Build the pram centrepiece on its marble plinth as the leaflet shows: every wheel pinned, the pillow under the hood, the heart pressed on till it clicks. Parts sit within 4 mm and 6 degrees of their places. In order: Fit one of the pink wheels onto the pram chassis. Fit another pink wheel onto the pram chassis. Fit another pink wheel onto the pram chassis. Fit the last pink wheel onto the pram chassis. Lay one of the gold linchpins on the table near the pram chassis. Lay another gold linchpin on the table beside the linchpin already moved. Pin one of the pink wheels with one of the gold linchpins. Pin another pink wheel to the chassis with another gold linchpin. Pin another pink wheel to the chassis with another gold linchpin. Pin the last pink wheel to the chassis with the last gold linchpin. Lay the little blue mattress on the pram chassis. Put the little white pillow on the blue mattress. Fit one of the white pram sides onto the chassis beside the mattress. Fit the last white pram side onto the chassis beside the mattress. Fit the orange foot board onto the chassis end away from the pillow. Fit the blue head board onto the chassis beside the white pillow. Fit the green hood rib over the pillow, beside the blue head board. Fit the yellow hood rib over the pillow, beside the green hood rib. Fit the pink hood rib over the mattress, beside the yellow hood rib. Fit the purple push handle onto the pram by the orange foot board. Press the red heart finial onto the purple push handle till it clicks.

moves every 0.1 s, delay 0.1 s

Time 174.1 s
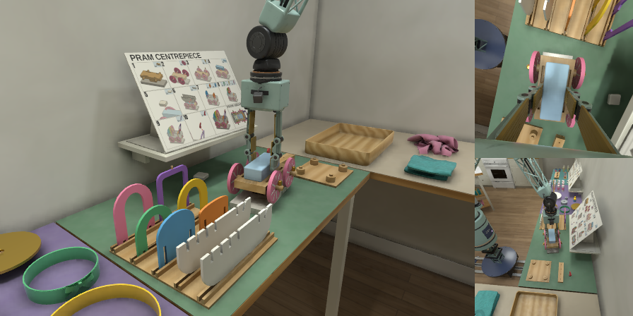C521 R519584479500600500412500547057e571403435

hold
R500500500
hold
hold
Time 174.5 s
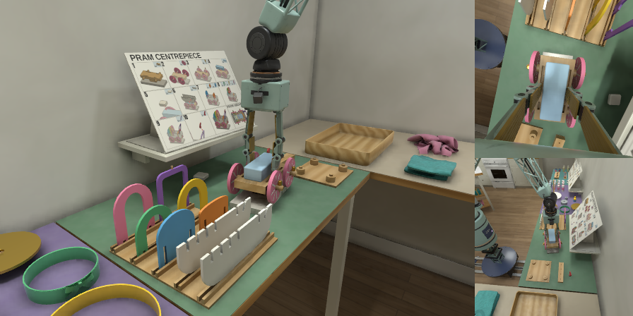C521 R519584479500600500412500547067e571403435

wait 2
R500493500
R500486500500500500508
R500477501
R501474503
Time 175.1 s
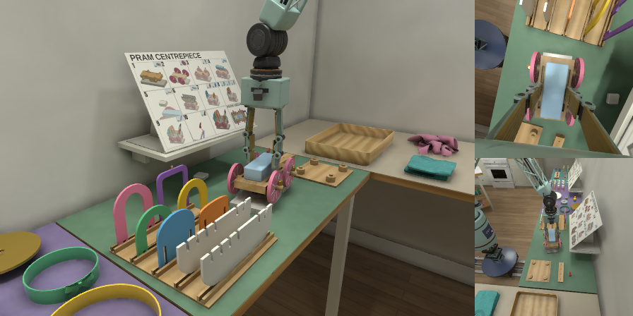C521 R519581479499600500412500547067e572401434

R502469511499501501500
R503465520497501501500
R504462527496501502500
R505462529495501503500
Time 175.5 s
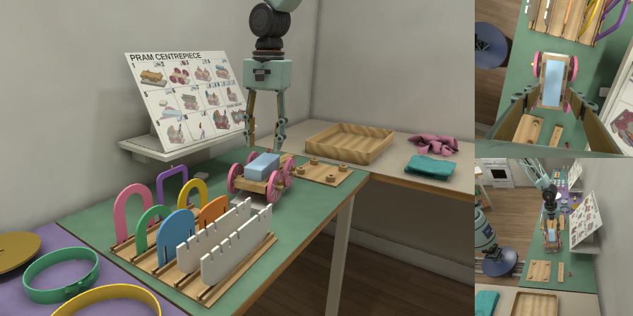C521 R520568483498600499412499548075e579395432

R509471526493501504500
R512485523491502506500
R512502519489503508500
R512514517487504510500
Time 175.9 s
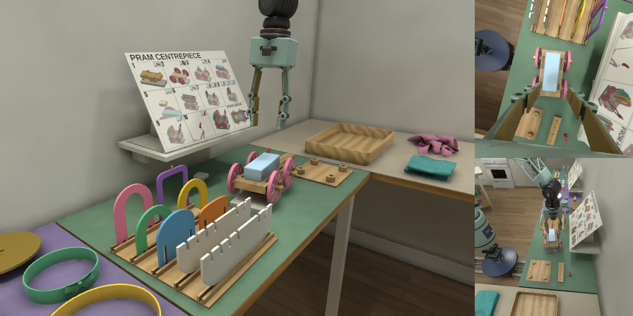C521 R523556494492599490413498549075e588392438

R512527518483505513500
R514534520479506515500
R515536522478506517500
R514535522479506518500
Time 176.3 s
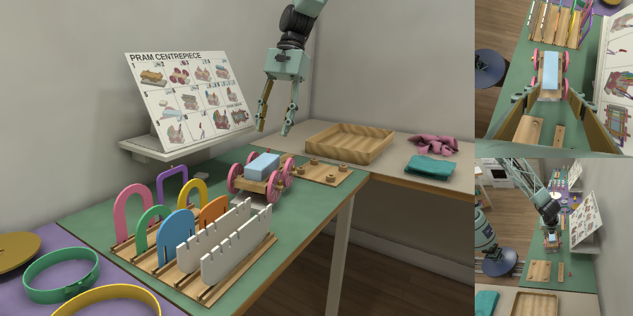C521 R529565501476592469417497556075e595404457

R512533521480507517500
R510532521481507515500
R504531521483506514500
R496529523485505513500
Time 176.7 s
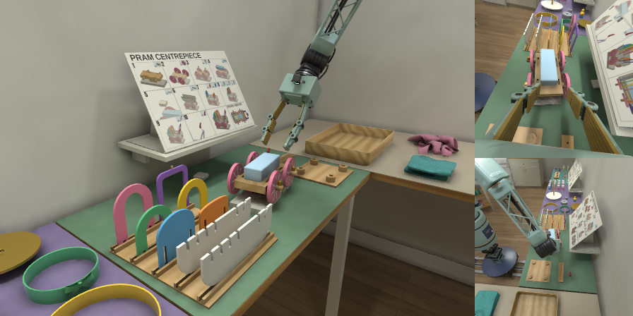C521 R534578510455573449423496563075e605428482

R487527526486505512500
R474525530488505510500
R462523533491504509500
R450519533494503507500
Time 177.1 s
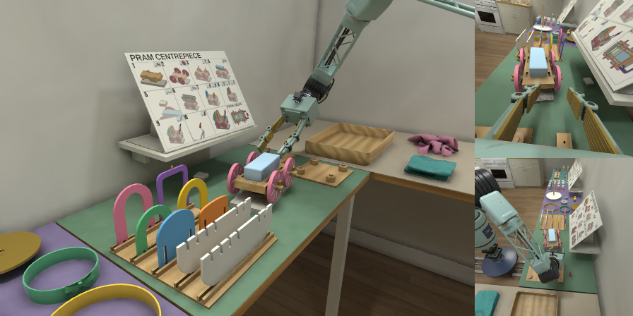C521 R529589521442554439426498568075e607457497

R445516533497503505500
R445512530499504503500
R450510527499504503500
R455509523
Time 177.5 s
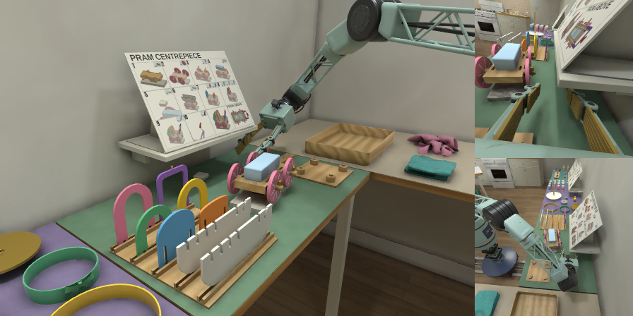C521 R508595535441548436426500567075e598487501

R459510519498505505500
R462510510496506506500
R469513499494506508500
R478512489492506509500
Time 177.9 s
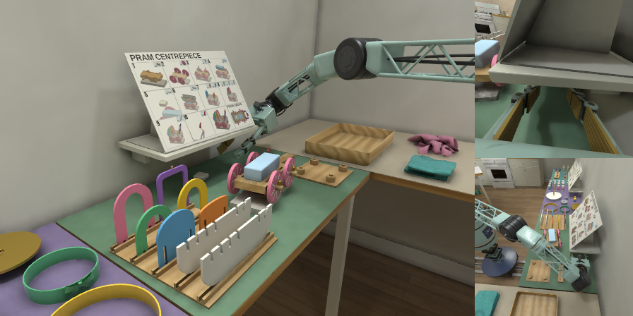C521 R491598543439546435427500569075e591513500

R489510485492505508500
R498507484494504506500
R504504487
R506502492499501501500
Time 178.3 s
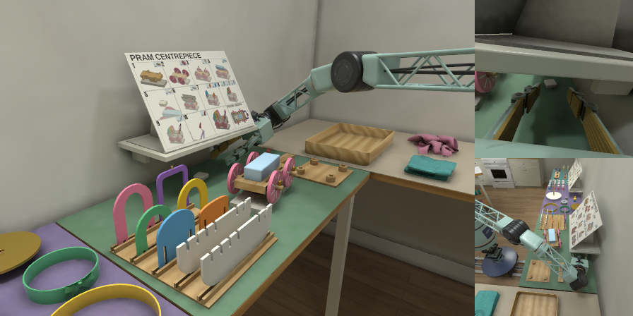C521 R485601538433535435430500572075e590518499

hold
R501501499
R500500499
hold
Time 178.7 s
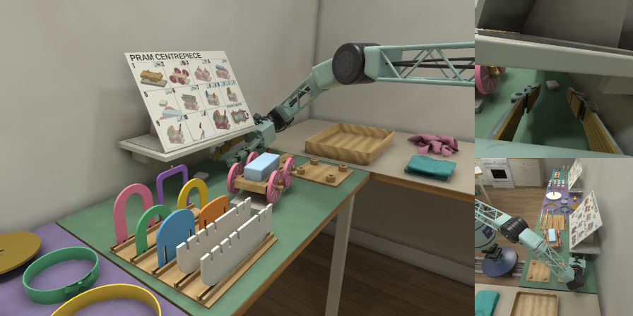C521 R487602536431532435432500573075e591514500

hold
hold
R499503498
R497505497
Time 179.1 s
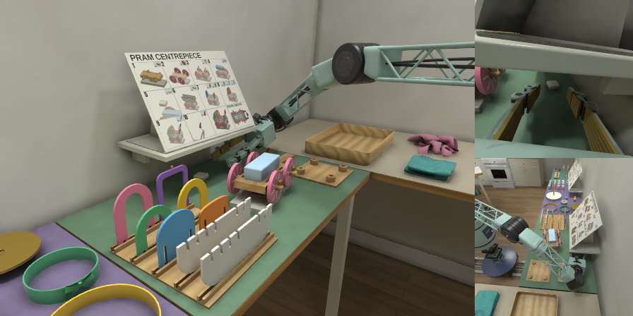C521 R487602535431532435431500573075e590514500

R495509495
R494511493
R492512491
R491511491
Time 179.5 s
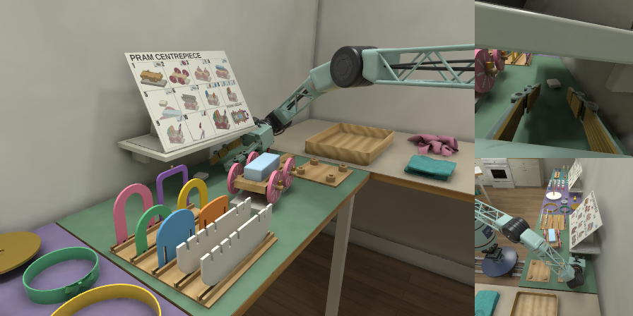C521 R485606533431532435431500573075e589516499

R490507490
R490503490
R490500490
R490500490
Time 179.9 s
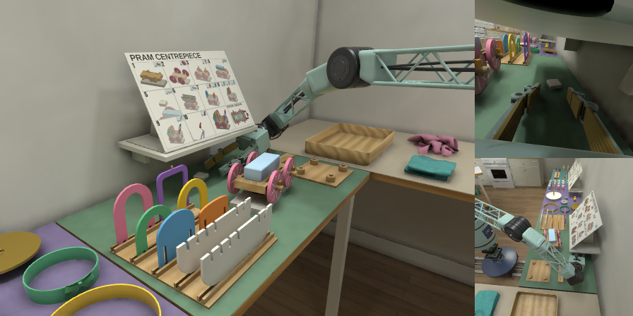C521 R481609529431532435431500573075e586517497

R489500490
R489500490
R489500490
R490500490
